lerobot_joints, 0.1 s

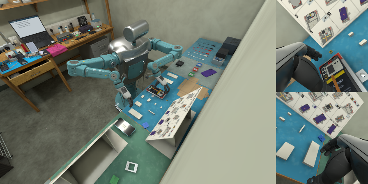R joints 9 107 12 136 72 -58 60, 473 -325 96, 0 0 -100, 100 0 0, 75, tips 15 2 124, 21 91 125, 4 92 125. L joints 112 8 -94 105 61 -100 111, 523 -10 55, 0 0 -100, -96 -28 0, 96, tips 16 11 123, 21 -105 125, 4 -106 125. Torso joints 146. Base. Camera 999 -622 846, -54 41 -73, 63 78 -2
{"right_j1.pos": 8.7, "right_j2.pos": 106.9, "right_j3.pos": 12.2, "right_j4.pos": 136.4, "right_j5.pos": 72.5, "right_j6.pos": -58.1, "right_j7.pos": 59.7, "right_grip.pos": 78, "right_thumb_x.pos": 14.8, "right_thumb_y.pos": 2.0, "right_thumb_z.pos": 124.2, "right_index_x.pos": 21.2, "right_index_y.pos": 91.4, "right_index_z.pos": 125.4, "right_middle_x.pos": 4.1, "right_middle_y.pos": 91.6, "right_middle_z.pos": 125.1, "left_j1.pos": 112.4, "left_j2.pos": 7.9, "left_j3.pos": -93.8, "left_j4.pos": 105.2, "left_j5.pos": 60.7, "left_j6.pos": -100.4, "left_j7.pos": 111.5, "left_grip.pos": 100, "left_thumb_x.pos": 15.6, "left_thumb_y.pos": 11.4, "left_thumb_z.pos": 123.0, "left_index_x.pos": 20.9, "left_index_y.pos": -104.8, "left_index_z.pos": 124.5, "left_middle_x.pos": 3.8, "left_middle_y.pos": -106.0, "left_middle_z.pos": 125.2, "t1.pos": 146.0, "forward.pos": 0.0, "left.pos": 0.0, "turn_left.pos": 0.0}

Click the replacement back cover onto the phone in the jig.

{"right_j1.pos": 8.7, "right_j2.pos": 106.9, "right_j3.pos": 12.2, "right_j4.pos": 136.4, "right_j5.pos": 72.5, "right_j6.pos": -58.0, "right_j7.pos": 59.7, "right_grip.pos": 78, "right_thumb_x.pos": 14.8, "right_thumb_y.pos": 2.0, "right_thumb_z.pos": 124.2, "right_index_x.pos": 21.2, "right_index_y.pos": 91.6, "right_index_z.pos": 125.3, "right_middle_x.pos": 4.2, "right_middle_y.pos": 91.1, "right_middle_z.pos": 125.1, "left_j1.pos": 112.8, "left_j2.pos": 13.7, "left_j3.pos": -93.4, "left_j4.pos": 109.0, "left_j5.pos": 60.4, "left_j6.pos": -99.4, "left_j7.pos": 108.8, "left_grip.pos": 91, "left_thumb_x.pos": 15.5, "left_thumb_y.pos": 3.7, "left_thumb_z.pos": 123.9, "left_index_x.pos": 20.9, "left_index_y.pos": -99.6, "left_index_z.pos": 125.6, "left_middle_x.pos": 3.8, "left_middle_y.pos": -100.8, "left_middle_z.pos": 125.2, "t1.pos": 146.0, "forward.pos": 0.0, "left.pos": 0.0, "turn_left.pos": 0.0}
